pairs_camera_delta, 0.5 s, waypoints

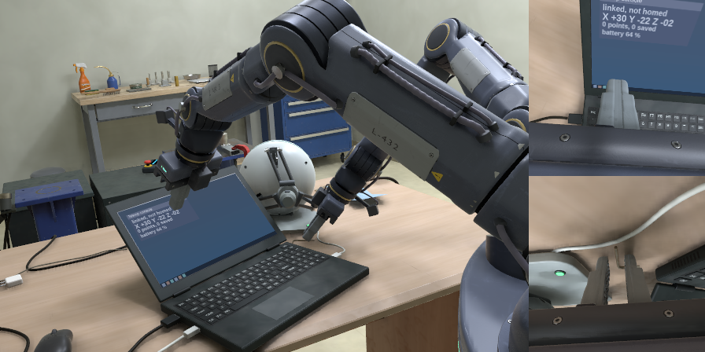R 109 141 1266, -53 78 34, -18 29 -94, 16. L -165 49 975, -34 70 63, 70 -25 66, 0. Camera 1262, -8 -96 -27

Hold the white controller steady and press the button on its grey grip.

R: position x=+32 y=-77 z=-31 rotation rx=+3.7 ry=-7.1 rz=-5.0 grip=+15 | L: position x=+0 y=+0 z=+0
